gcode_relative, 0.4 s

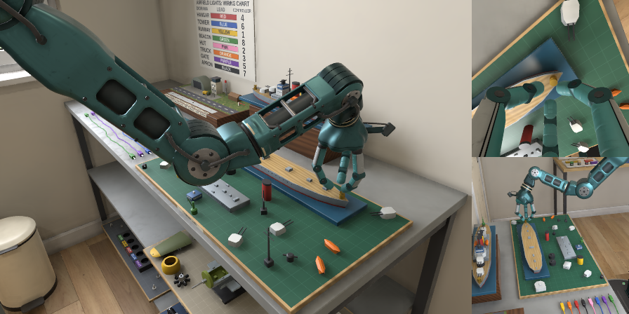R 595 -112 84, 0 -1 -100, -90 -43 0, 20, tips 0 -19 152, 16 9 152, -16 9 152. Base. Camera 57 -527 491, 49 74 -46, 82 -57 -5

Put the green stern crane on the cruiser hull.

G91 G1 X-64.9 Y83.7 Z6.6 A0.5 B-0.2 C8.5 S25.9
